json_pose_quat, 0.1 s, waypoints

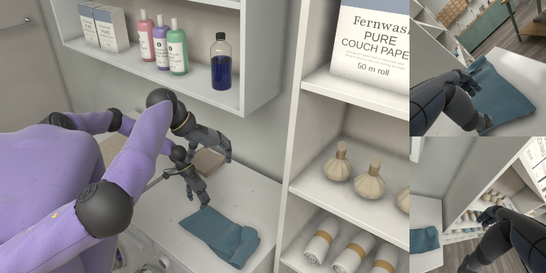R 490 73 510, 0 0 -100, 100 0 0, 83, tips 17 -11 104, 26 92 107, 7 92 107. L 442 331 93, 2 -4 -100, -71 70 -4, 50, tips 17 -7 105, 26 -73 107, 7 -73 107. Camera 478 -628 1062, 1 82 -57, 100 -4 -5
{"right": {"position": [0.490, 0.073, 0.510], "rotation": [0.001, 0.707, 0.707, -0.001], "gripper": 0.083, "thumb": [0.017, -0.011, 0.104], "index": [0.026, 0.092, 0.107], "middle": [0.007, 0.092, 0.107]}, "left": {"position": [0.442, 0.331, 0.093], "rotation": [0.002, -0.385, 0.923, -0.023], "gripper": 0.050, "thumb": [0.017, -0.007, 0.105], "index": [0.026, -0.073, 0.107], "middle": [0.007, -0.073, 0.107]}}

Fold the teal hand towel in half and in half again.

{"right": {"rotation": [0.000, 0.707, 0.707, -0.001]}, "left": {"position": [0.442, 0.326, 0.081], "index": [0.026, -0.074, 0.106], "middle": [0.007, -0.074, 0.106]}}
